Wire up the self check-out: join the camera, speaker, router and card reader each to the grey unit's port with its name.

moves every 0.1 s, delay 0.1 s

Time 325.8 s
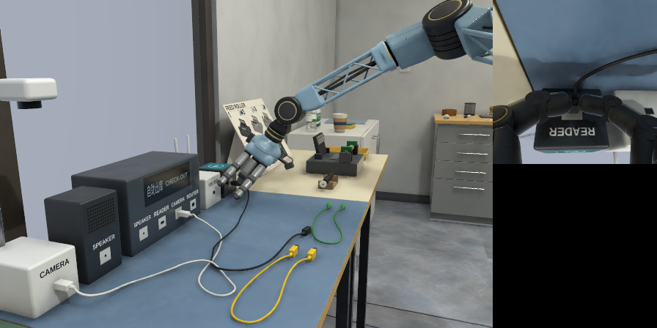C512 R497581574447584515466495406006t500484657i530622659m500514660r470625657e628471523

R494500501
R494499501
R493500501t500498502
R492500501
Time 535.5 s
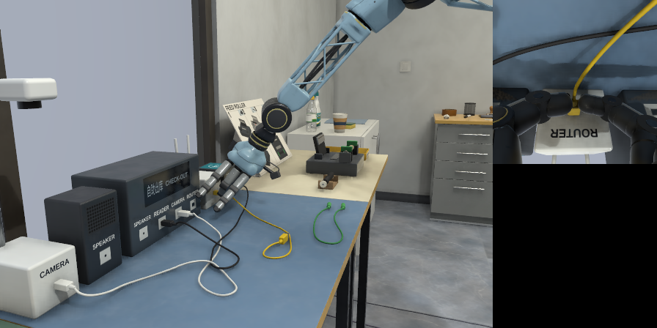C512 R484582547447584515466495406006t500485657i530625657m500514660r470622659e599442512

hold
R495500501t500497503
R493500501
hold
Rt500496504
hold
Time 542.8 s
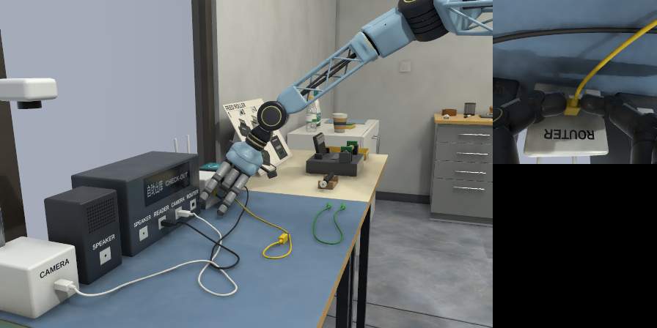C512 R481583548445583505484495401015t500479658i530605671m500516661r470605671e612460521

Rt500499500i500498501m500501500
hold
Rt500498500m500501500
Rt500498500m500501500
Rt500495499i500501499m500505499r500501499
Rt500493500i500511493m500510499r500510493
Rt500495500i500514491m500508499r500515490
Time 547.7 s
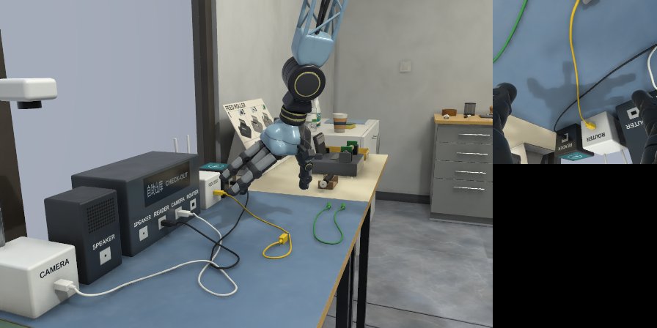C512 R519564501483594531407495463148t500414676i530625657m500585678r470625657e564395439

R514502475497517498500
R514502475497516498500
R515503476497516498500
R514504476497516499500
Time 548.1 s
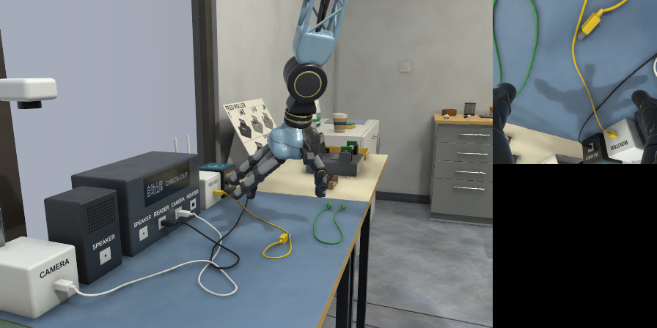C512 R525565491492595530401496486148t500413676i530625657m500585678r470625657e563394432

R515506476497516499500
R515509476497516499500e495502491
R515512477497516499500
R515515478497516499500
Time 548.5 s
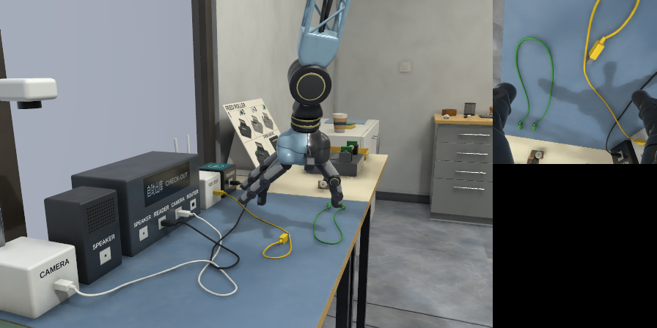C512 R532567481499596527400497509148t500413676i530625657m500585678r470625657e561395427

R515517478497516499500
R513518479497515500500
R512516481497514500500
R510512486497511500500
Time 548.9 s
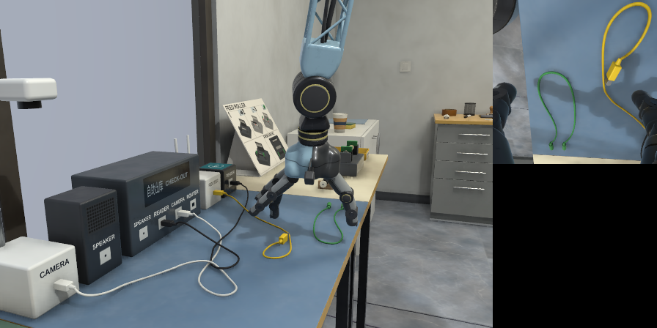C512 R538574472505597523405498531148t500413676i530625657m500585678r470625657e557399425

R507508490498507500500
R503504495
hold
R500500500
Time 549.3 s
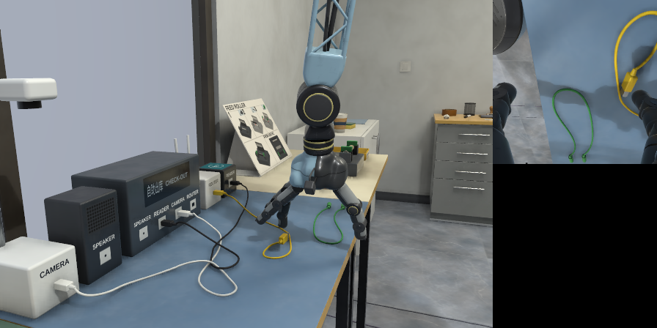C512 R540577469507598520408499539148t500413676i530625657m500585678r470625657e556400426

hold
hold
hold
R502501498500501501500
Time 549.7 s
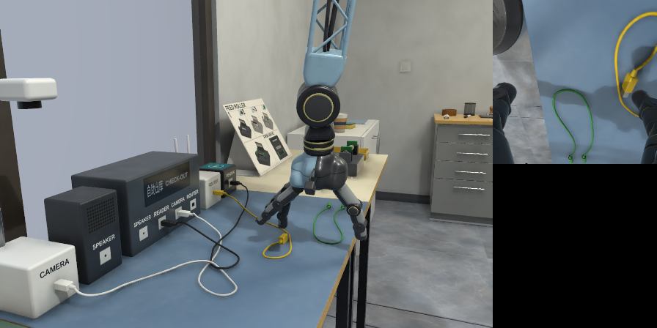C512 R540577469507598520408499539148t500413676i530625657m500585678r470625657e556400426

R505503496500502501500
R508505495501502502500
R508507494501502502500
R508508495501502502500
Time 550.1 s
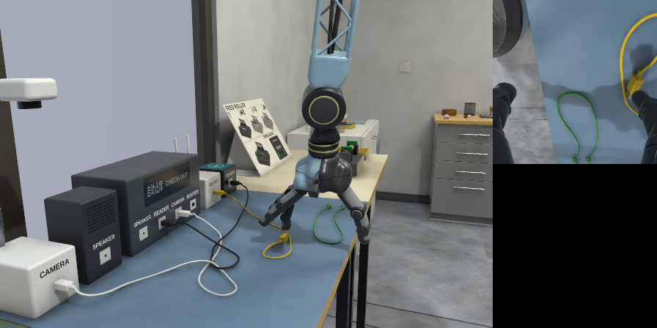C512 R543579467505598521409496541148t500413676i530625657m500585678r470625657e555401424

R506509496501502501500
R503509498
R501510498
R500508500
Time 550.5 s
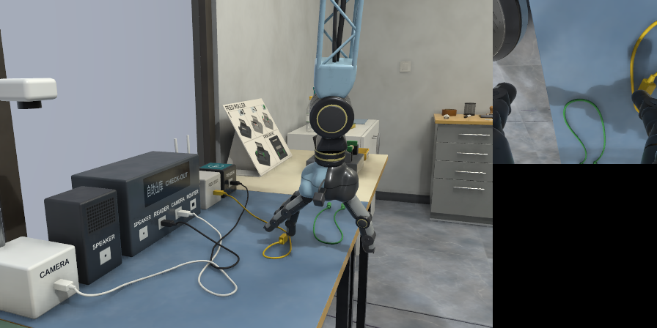C512 R544582466505598522410495543148t500413676i530625657m500585678r470625657e553403422

R499507501
R496504502
R495503502
R493501504
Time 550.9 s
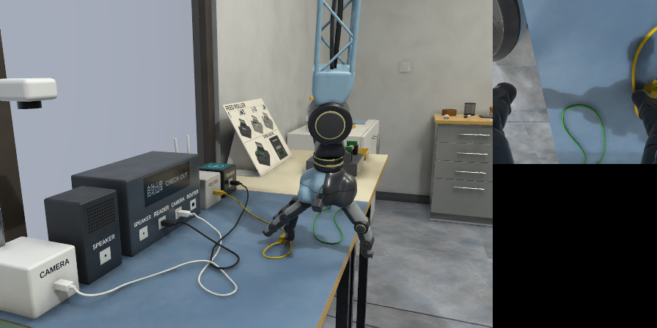C512 R543585466505598521410495543148t500413676i530625657m500585678r470625657e551406423

R491500505
R489499506
R489499505
R493500504
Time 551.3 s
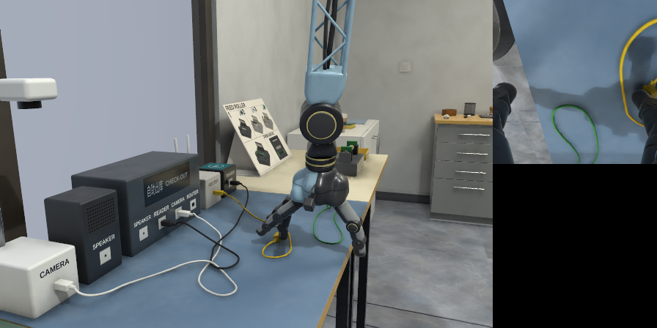C512 R539585468505598521410495543148t500413676i530625657m500584678r470625657e551407424

R495500502
R498497501
R499494500
R499490501
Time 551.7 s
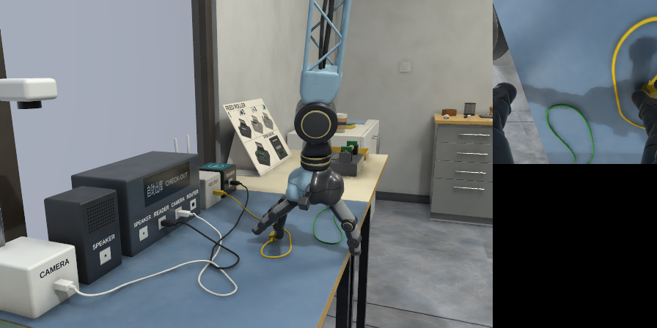C512 R538584469505598521410495543148t500413676i530625657m500584678r470625657e551406425

R497489502
R495491502
R494494502
R494497502
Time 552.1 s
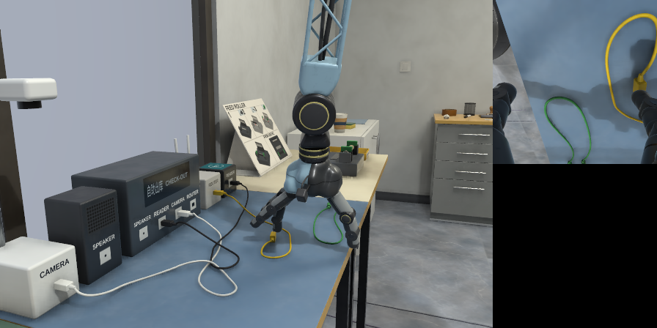C512 R536581470505598521410495543148t500413676i530625657m500584678r470625657e553403425

R495498503
hold
hold
hold
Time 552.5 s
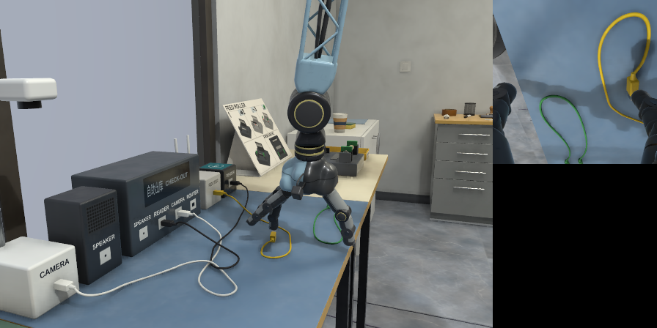C512 R535580470505598521410495543148t500413676i530625657m500584678r470625657e554403425

R501500502500497500500
R501500505500494500500
R502500508499490500500
R503501510499488500500
R503502511500487500500
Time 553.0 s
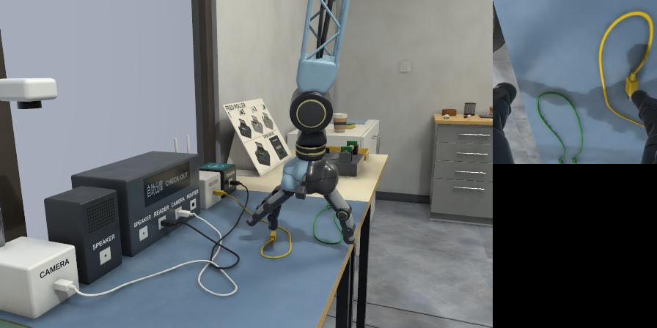C512 R535580473503598521406496534148t500413676i530625657m500584678r470625657e555403429

R503502510500488499500
R502502507500491500500
R501502505500494500500
R501503502
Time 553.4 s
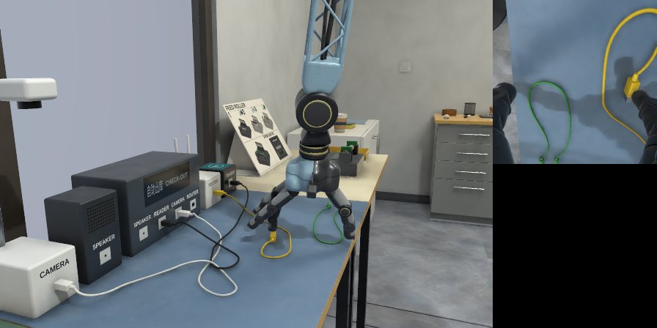C512 R536581476500598521402496519148t500413676i530625657m500584678r470625657e555403432

R500504500
R500505500
R500505500
R501503500
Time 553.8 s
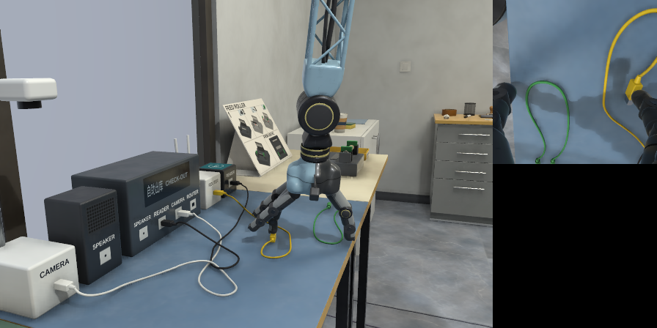C512 R536583477500598522402496517148t500413676i530625657m500584678r470625657e554405433

R502502500
R503501499
R504500499
R505500499
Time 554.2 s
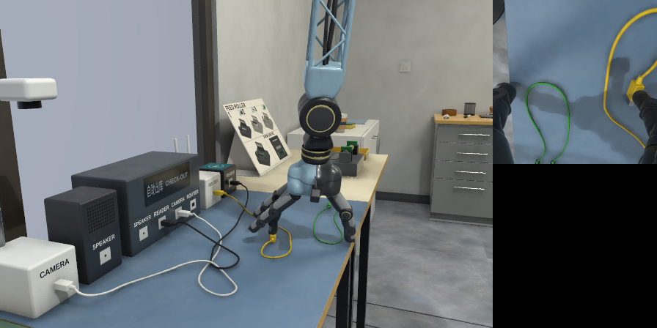C512 R537583476499598522402495517150t500413676i530625657m500586678r470625657e554405432

R504500500m500497501
R503500500
R503500499m500496501
R504500499
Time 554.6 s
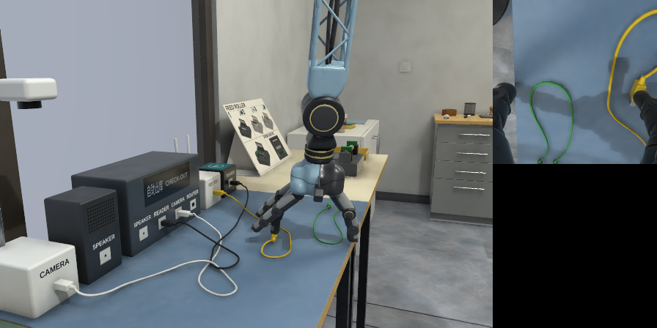C512 R538583476499598522402495517150t500414676i530625657m500586678r470625657e554404432

R504501499m500496501
R504501499m500496501
R504502499
R504502499m500495502
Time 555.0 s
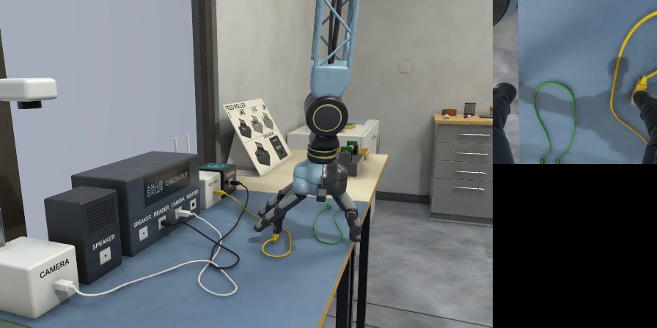C512 R539583476499598522402495518150t500413676i530625657m500586677r470625657e554404432

R504502499
R504503499m500494502
R503503499m500493502
R503504499
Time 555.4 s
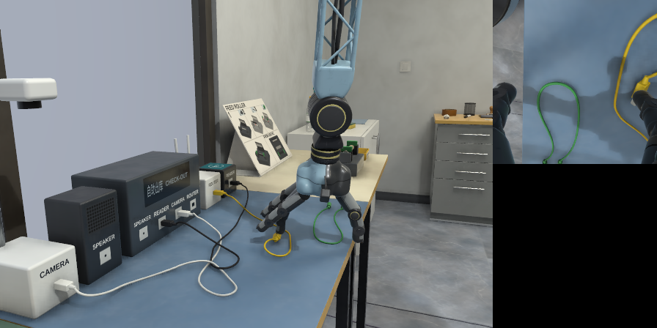C512 R541583476499598522402495518147t500413676i530625657m500583678r470625657e554404432

R502503500m500500501
R503503500m500502500
R503504500
R502504499m500501500
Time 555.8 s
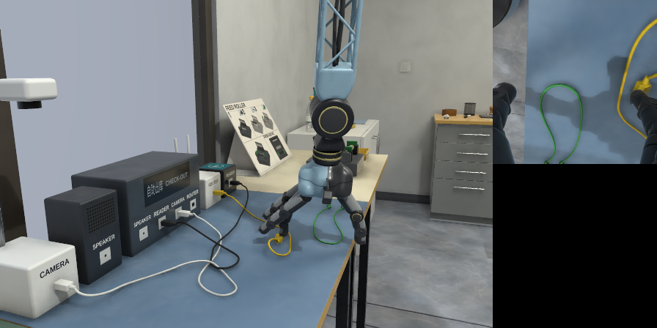C512 R542584475499598522402495517147t500413676i530625657m500584679r470625657e554405432

Rm500499500
R499500500499500496500
R498496500499500494500
R497494501499500493500
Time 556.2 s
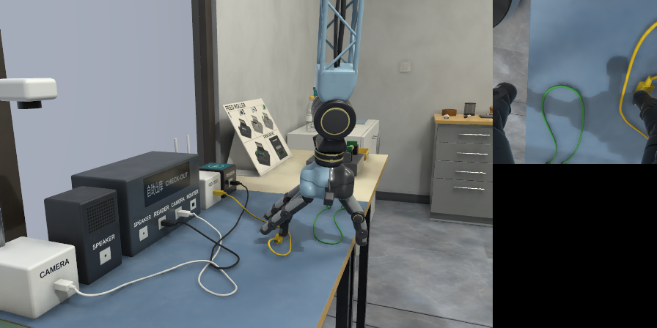C512 R542584475500598521402496518149t500414676i530625657m500586678r470625657e554404432

R496494500499500494500
R496494500499500494500m500498501
R497494501499500495500m500499500
R497495500499500496500m500501500
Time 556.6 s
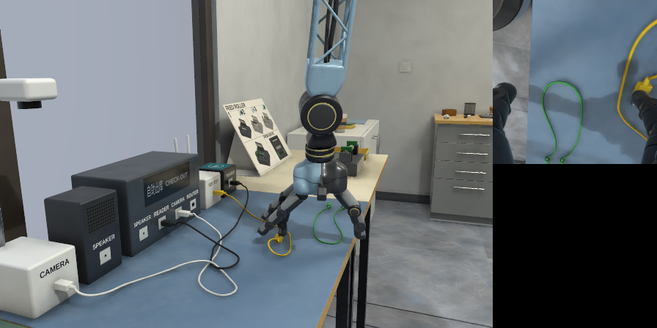C512 R541581475508598520402505518147t500414676i530625657m500584678r470625657e555403433

R498496500m500501500
hold
hold
hold
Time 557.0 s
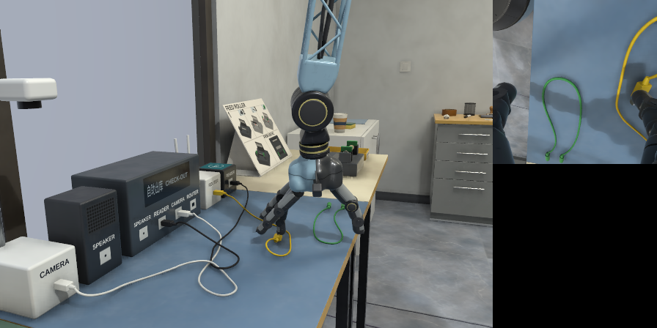C512 R540580475511597520402507518148t500413676i530625657m500585678r470625657e556403434

R496499500500500498500t500502500m500499500e501500505
R492498500499500497500t500505500m500496500
R492498500m500496500
Rm500496500
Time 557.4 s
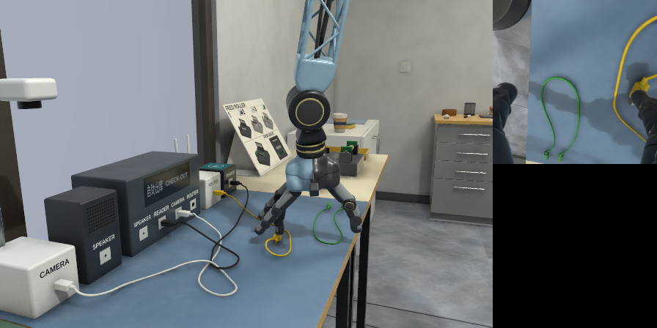C512 R539580475513597519402509518144t500416676i530625657m500583678r470625657e556403436

Rt500500499m500500499
Rt500499500i500497503m500498500r500497503
Ri500499500m500499500r500500501
hold
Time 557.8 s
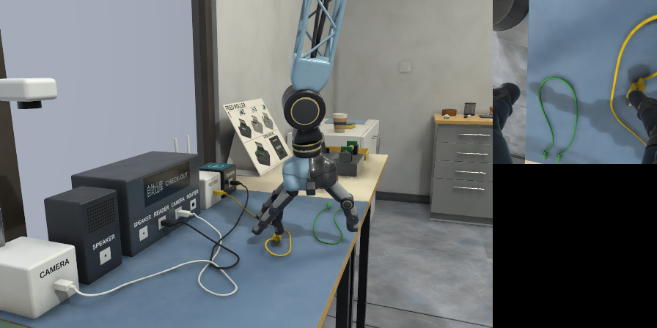C512 R538579475513597519402510518139t500417676i530624658m500580678r470624658e557403436

Rt500502501i500499501m500497501r500499501
R499500500t500502500i500503497m500499500r500501499
R496500501t500505500m500496500r500501499
R492500501
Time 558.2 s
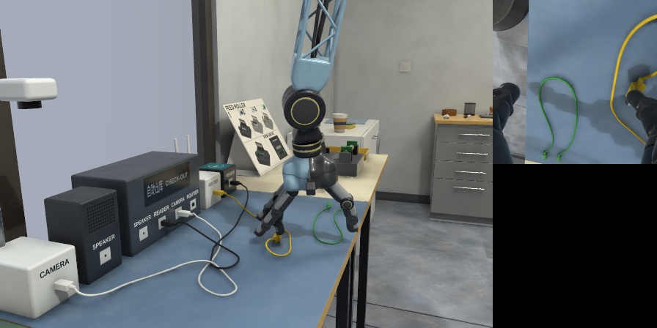C512 R538579475513597519402510518136t500419676i530621660m500578679r470624658e557403436

R493500501i500504496m500496500
Rt500502500m500496500
Rt500502500
Rt500503500
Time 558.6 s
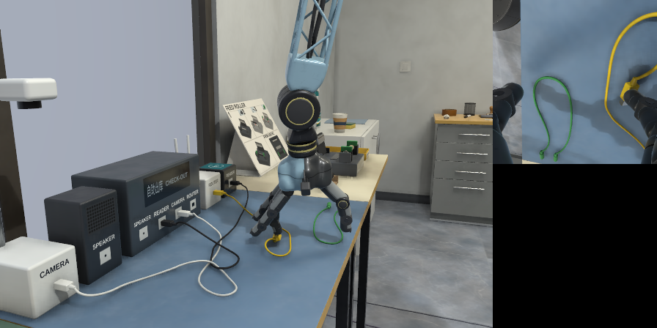C512 R536579476513597519402510518128t500422676i530620661m500573678r470623659e556403437

Rt500503500
Rt500501500i500503497m500497500r500500499
R498500501i500505496m500498500r500502498
R495500501t500503499m500496500
